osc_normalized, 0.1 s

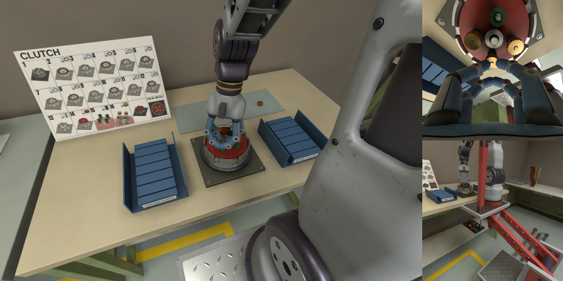R 594 27 981, -18 13 -98, -60 -80 0, 8, tips 17 -11 144, 18 13 145, -18 5 142, -18 -4 142. Base. Head -19 49. Camera 287 164 1374, 62 -21 -76, -32 -95 0

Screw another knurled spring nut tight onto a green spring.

[0.000, 0.000, 0.000, 0.000, 0.000, 0.000, 1.00, 0.000, 0.000, 0.000, 0.000, 0.000, 0.000, 0.000, 0.000, 0.000, 0.000, 0.000, 0.000, 0.000, 0.000, 0.000, 0.000, 0.000]
